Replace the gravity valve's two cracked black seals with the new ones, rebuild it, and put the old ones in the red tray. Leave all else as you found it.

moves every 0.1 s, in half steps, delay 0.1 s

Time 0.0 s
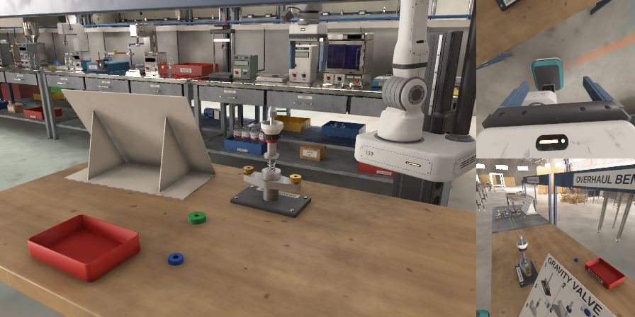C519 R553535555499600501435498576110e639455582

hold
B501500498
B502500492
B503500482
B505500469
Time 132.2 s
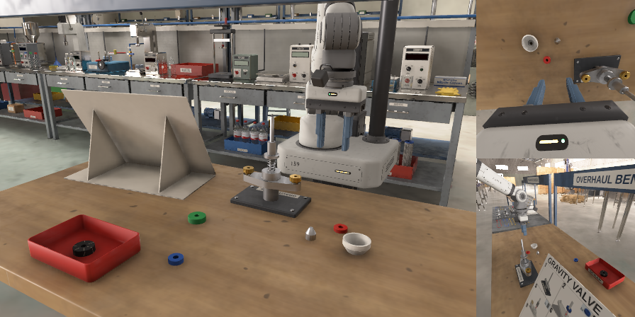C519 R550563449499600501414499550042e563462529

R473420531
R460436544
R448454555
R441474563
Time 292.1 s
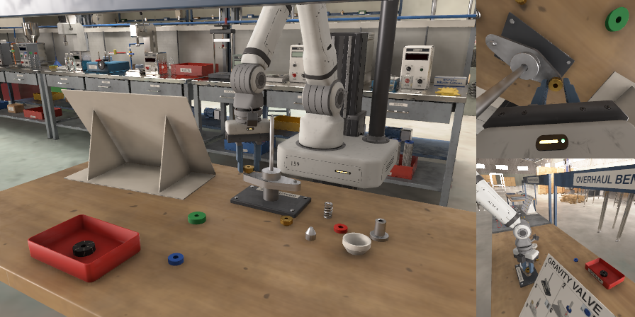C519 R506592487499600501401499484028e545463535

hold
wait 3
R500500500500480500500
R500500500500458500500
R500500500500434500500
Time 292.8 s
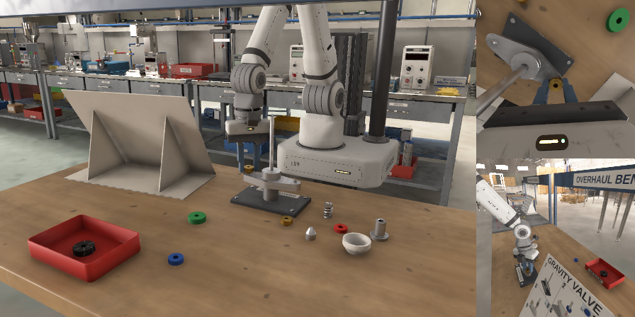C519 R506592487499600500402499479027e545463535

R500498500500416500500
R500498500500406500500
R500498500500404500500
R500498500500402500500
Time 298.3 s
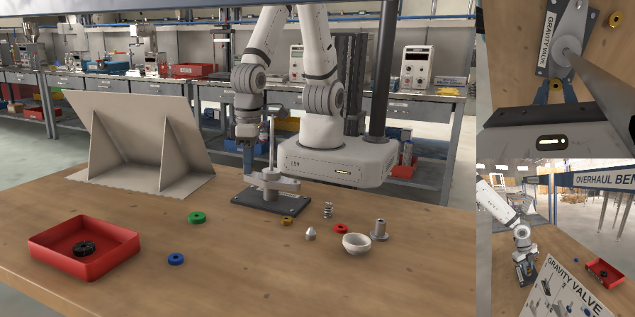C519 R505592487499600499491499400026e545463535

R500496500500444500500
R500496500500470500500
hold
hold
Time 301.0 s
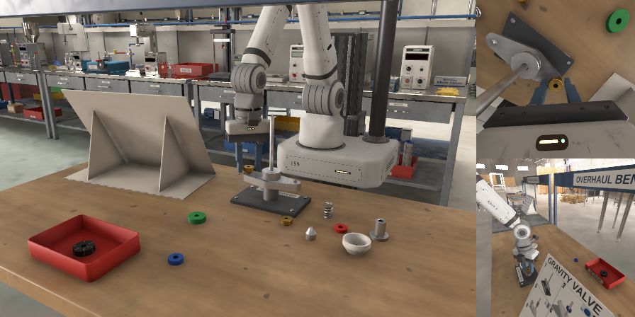C519 R506592487498600500401498483035e545463535

R500498500500500500465
hold
hold
hold
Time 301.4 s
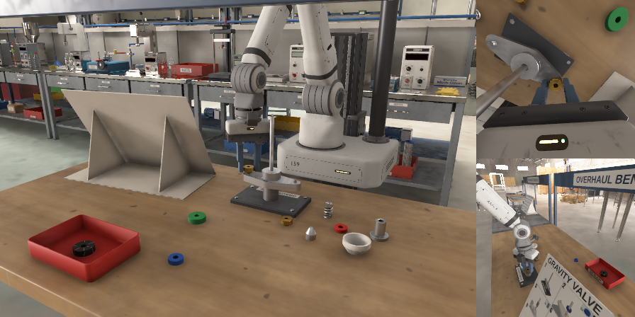C519 R506592487498600500401498484028e545462535

hold
hold
R500500500500480500500
R500500500500458500500
R500500500500432500500
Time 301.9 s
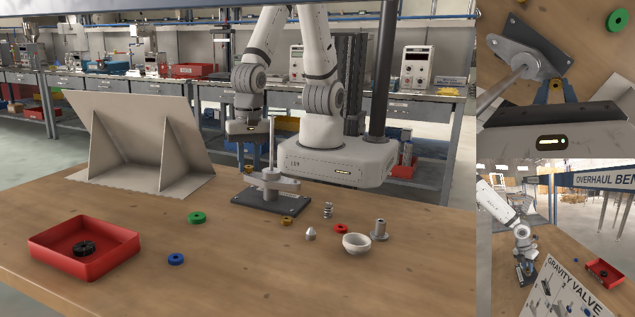C519 R506592487498600500402498479027e545463535

R500500500500414500500
R500498500500406500500
R500498500500404500500
R500498500500404500500
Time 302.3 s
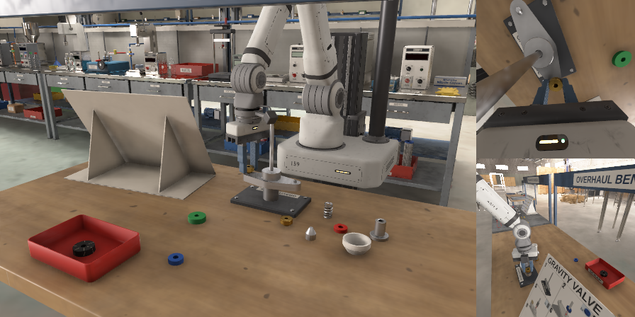C519 R506592487499600499429498430027e545463535

R500498500500404500500
R500498500500404500500
R500498500500406500500
R500498500500422500500
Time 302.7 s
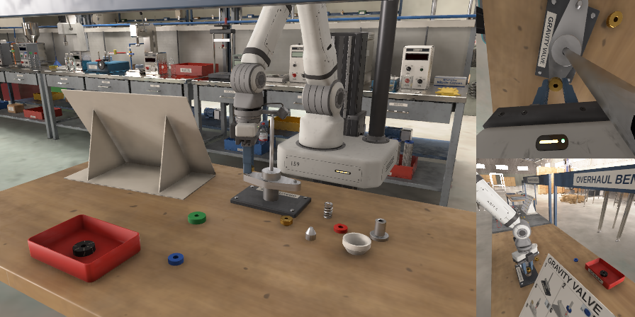C519 R505592487499600498491498400027e545463535

R500498500500444500500
R500498500500470500500
hold
hold
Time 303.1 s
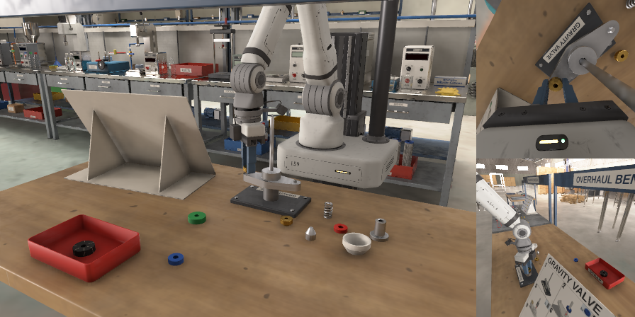C519 R505592486500600498533498406027e545463535

hold
hold
R500498500501500502515
R500498500501500502508
R500498500500500500500
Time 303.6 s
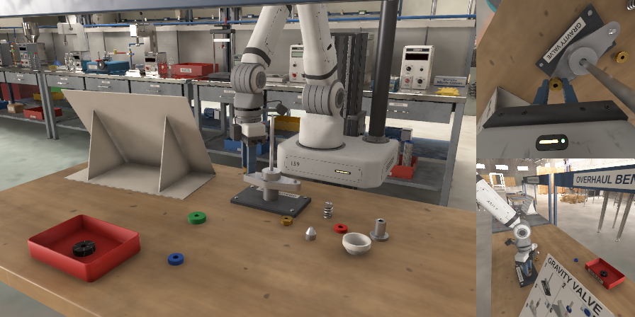C519 R505592486500600499533499406027e545462535

hold
hold
hold
hold
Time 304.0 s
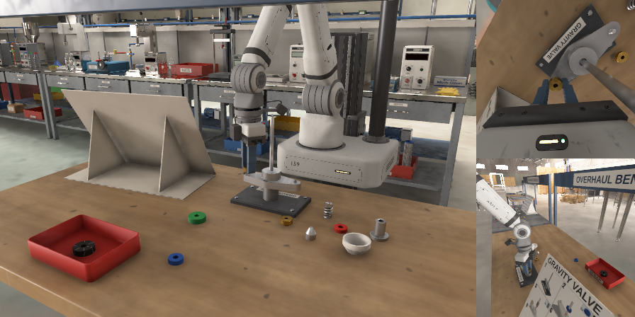C519 R505592486500600498533499406031e545462535

hold
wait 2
R500500500500520500500
R500500500500542500500
R500500500500566500500
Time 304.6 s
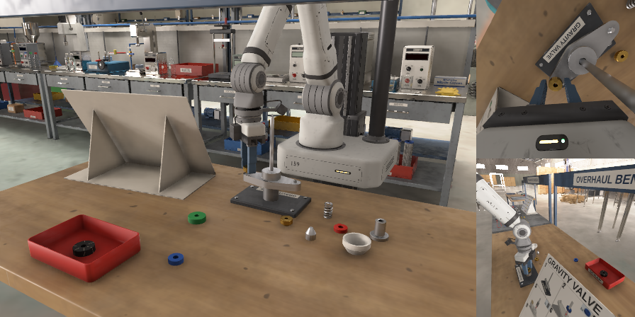C519 R505592486500600499529499404035e545462535

R500500500500584500500
R500500500500594500500
R500500500500596500500
R500500500500596500500
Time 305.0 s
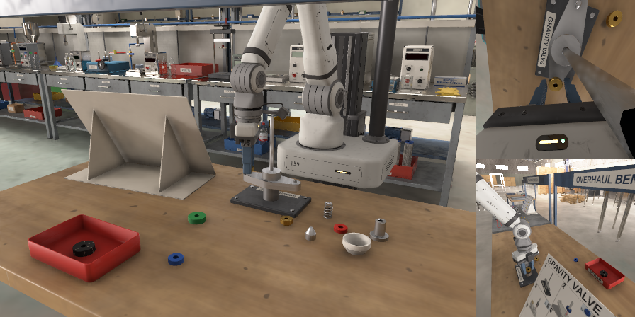C519 R505592487499600499473499404035e545462535

R501500502500596500500
R501500502500596500500
R500500500500594500500
R500500500500578500500
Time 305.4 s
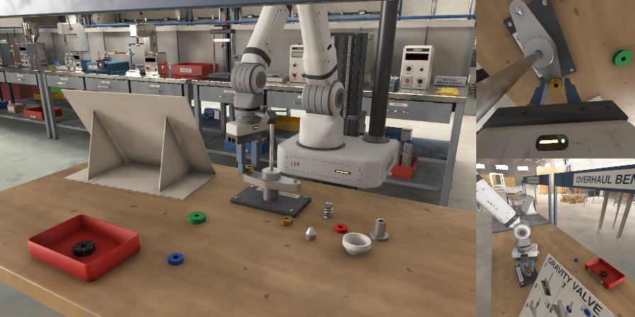C519 R506592487498600500417498444035e545462535

R500500500500556500500
R500500500500530500500
hold
hold
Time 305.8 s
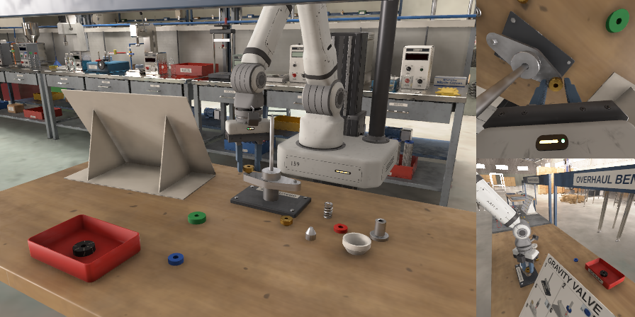C519 R506592487498600500401498483035e545463535

hold
R500500500500500500465
hold
hold
hold
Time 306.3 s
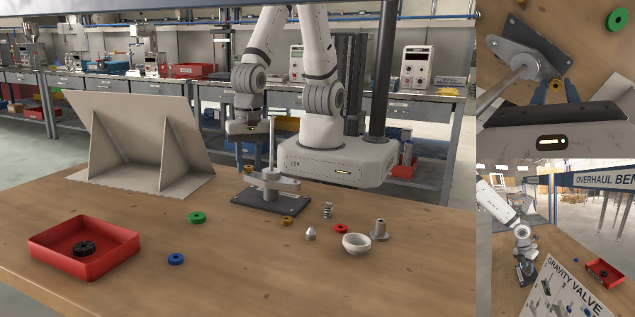C519 R506592487498600500401498484032e545463535

hold
hold
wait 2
R500498500500480500500
R500498500500458500500
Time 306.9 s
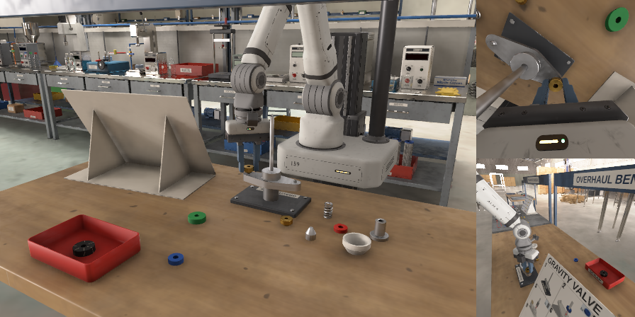C519 R506592487498600500402498482027e545463535

R501498502500434500500
R501498502500416500500
R500498500500406500500
R500498500500404500500
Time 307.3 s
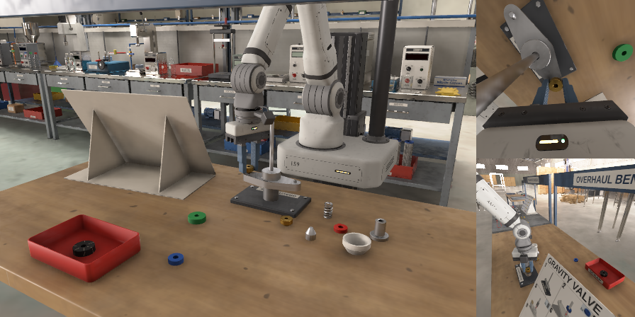C519 R506592487498600499423498436027e545462535

R500498500500404500500
R500496500500402500500
R500496500500402500500
R500496500500406500500
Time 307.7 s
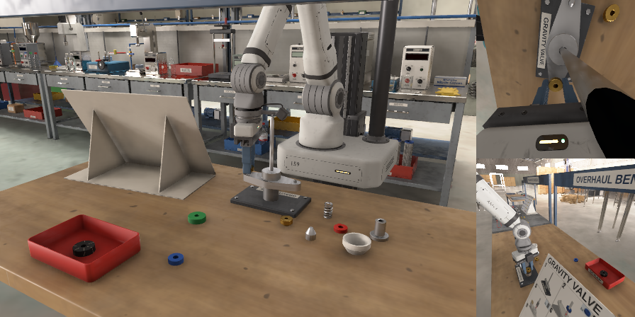C519 R505592487499600499483498402027e545463535

R500496500500424500500
R500496500500444500500
R500496500500470500500
hold
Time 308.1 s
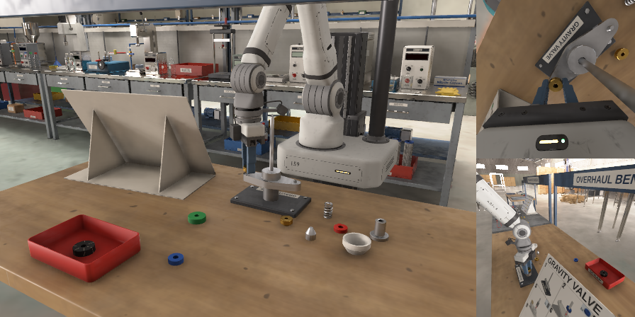C519 R505592486500600498532498405027e545462535

hold
hold
hold
R500500500
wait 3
R500500500500500500514
R500500500500500500508
hold
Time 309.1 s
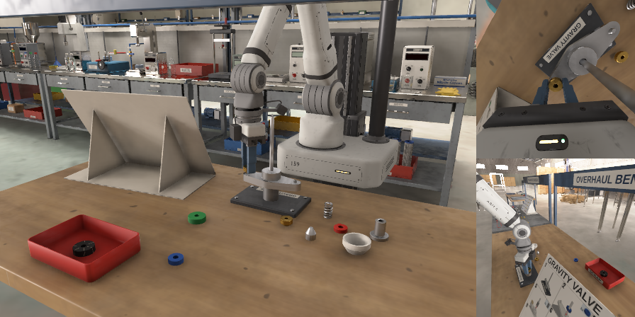C519 R505592486500600498533498406027e545462535

hold
hold
hold
R500498500500518500500
R500496500500542500500
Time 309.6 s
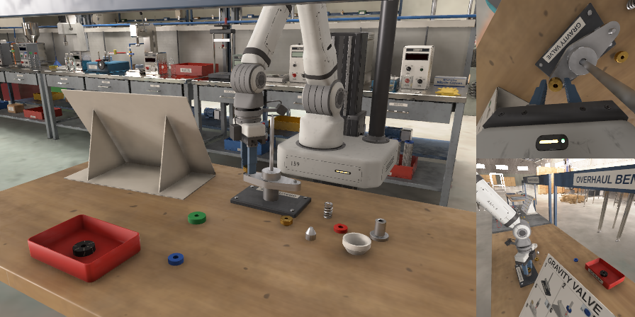C519 R505592486500600498533498406035e545463535

R500496500500566500500
R500500500500584500500
R500500500500594500500
R500500500500596500500
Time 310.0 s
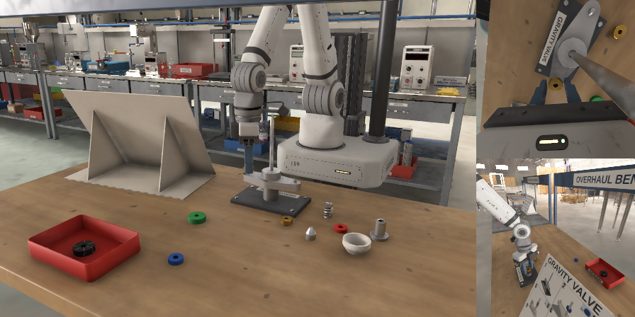C519 R505592487499600498490498401035e545462535

R501500502500596500500
R500500500500596500500
R500500500500596500500
R500500500500594500500
